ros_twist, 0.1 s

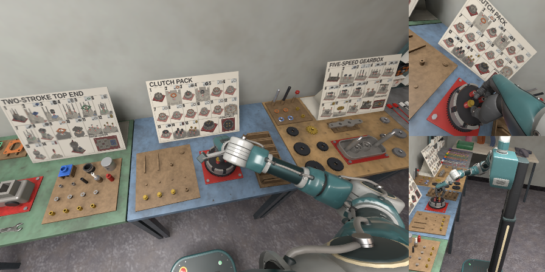R 466 -143 914, 1 0 -100, 100 3 1, 9, tips 11 30 124, 15 63 125, 6 46 64, -10 42 57, -22 42 51. Base. Head -11 53. Camera 125 -18 1526, 59 -11 -80, -19 -98 0

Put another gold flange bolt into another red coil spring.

twist: {linear: {x: 0.000, y: 0.000, z: 0.000}, angular: {x: 0.00, y: 0.00, z: 0.00}}
gripper: {position: 0.009}
thumb: {thumb_x: 0.000, thumb_y: 0.000, thumb_z: 0.000}
index: {index_x: 0.000, index_y: 0.000, index_z: 0.000}
middle: {middle_x: 0.000, middle_y: 0.002, middle_z: 0.016}
ring: {ring_x: 0.001, ring_y: 0.001, ring_z: -0.010}
little: {little_x: 0.000, little_y: -0.013, little_z: 0.003}
cmd_vel: {linear: {x: 0.000, y: 0.000}, angular: {z: 0.00}}
head: {pan: 0.00, tilt: 0.00}
